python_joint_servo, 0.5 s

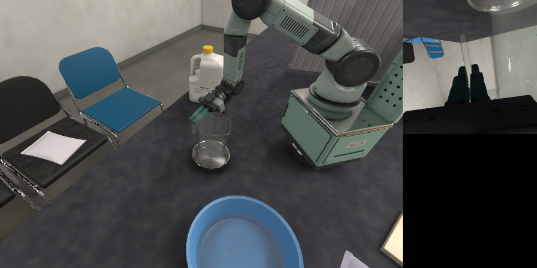R joints 23 58 -13 124 -62 -82 6, 478 -130 155, 82 48 -32, -51 86 1, 9. Camera 593 459 651, -17 -71 -69, -97 23 0
arm.servo_j([0.404, 1.007, -0.231, 2.158, -1.085, -1.425, 0.099])
arm.gripper.move(0.009)

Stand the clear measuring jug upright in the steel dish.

arm.servo_j([0.410, 1.018, -0.231, 2.149, -1.088, -1.428, 0.100])
arm.gripper.move(0.000)
